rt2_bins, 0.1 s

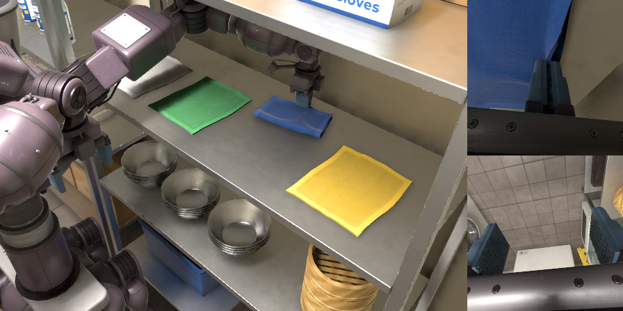R 385 52 1228, 0 0 -100, 0 100 0, 94. L 433 723 1080, 1 -1 -100, -21 98 -1, 3. Camera 1044 -220 1817, -52 55 -65, 73 69 0

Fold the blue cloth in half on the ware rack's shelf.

0 128 128 128 128 128 128 0 128 128 128 128 128 128 255
